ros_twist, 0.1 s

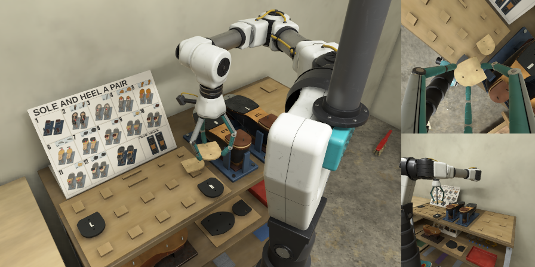R 316 -131 164, 2 -1 -100, -16 -99 0, 69, tips 0 -39 199, 36 22 200, -36 21 199. Base. Camera -67 510 823, 42 -66 -62, -84 -54 0

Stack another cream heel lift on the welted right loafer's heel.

twist: {linear: {x: -0.065, y: -0.223, z: 0.020}, angular: {x: 0.01, y: 0.00, z: 0.64}}
gripper: {position: 0.055}
thumb: {thumb_x: 0.000, thumb_y: 0.000, thumb_z: 0.000}
index: {index_x: 0.000, index_y: 0.000, index_z: 0.000}
middle: {middle_x: 0.000, middle_y: 0.000, middle_z: 0.000}
cmd_vel: {linear: {x: 0.000, y: 0.000}, angular: {z: 0.00}}
